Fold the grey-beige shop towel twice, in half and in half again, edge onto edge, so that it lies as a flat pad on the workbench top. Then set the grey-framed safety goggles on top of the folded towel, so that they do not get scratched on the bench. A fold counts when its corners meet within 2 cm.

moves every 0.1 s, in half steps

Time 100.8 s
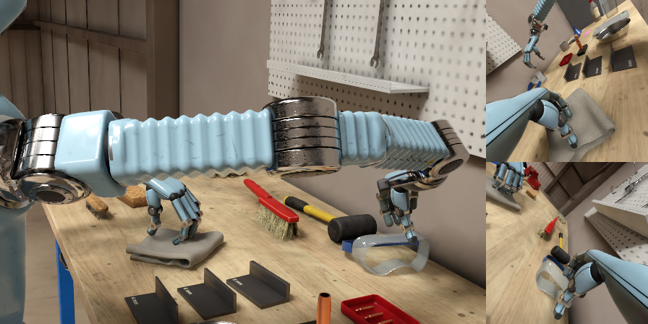C514 R578593519520598503485500599072t516545628i525633628m506633627r489634622l472637607e521536436 L463612555486599504407486535045t516441628i525380627m506380627r489380623l473377606e375587539

L521500493
L518500493
L517498494
L514498494
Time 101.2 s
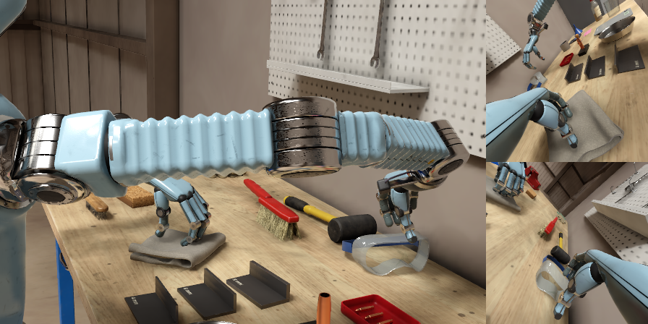C514 R578593519520598503485500599072t516545628i525633628m506633627r489634622l472637607e521536436 L468612553487599505407486535045t516441628i525380627m506380627r489380623l473377606e378586538

L508500494
hold
hold
hold
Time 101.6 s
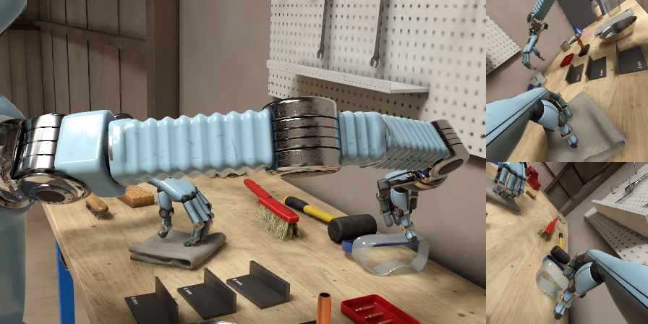C514 R578593519520598503485500599072t516545628i525633628m506633627r489634622l472637607e521536436 L470612552487599505407486535045t516441628i525380627m506380627r489380623l473377606e379586538

L506498500500498500500
L511498497
L513500496e503490506
L513500496e500486508
